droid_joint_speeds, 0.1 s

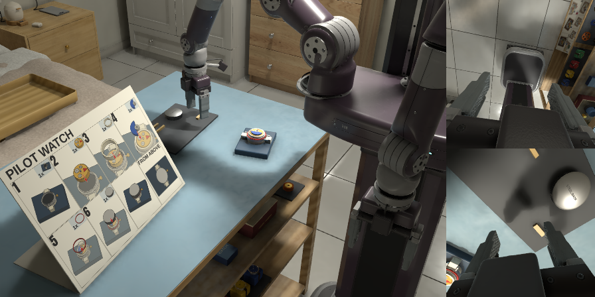R joints 100 58 11 84 0 28 -76, -19 -628 63, 0 2 -100, -41 -91 -2, 72. L joints -23 21 33 112 0 14 22, 342 69 141, 0 0 -100, 0 -100 0, 94. Torso joints 822. Base. Camera 1075 197 827, -69 -46 -56, -55 83 0

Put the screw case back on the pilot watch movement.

[-0.10, 0.76, -0.43, -1.13, 0.01, 0.80, 0.09, 0.23, 0.00, 0.00, 0.00, 0.00, 0.00, 0.00, 0.00, 0.00, 0.000, 0.000, 0.000, 0.00]
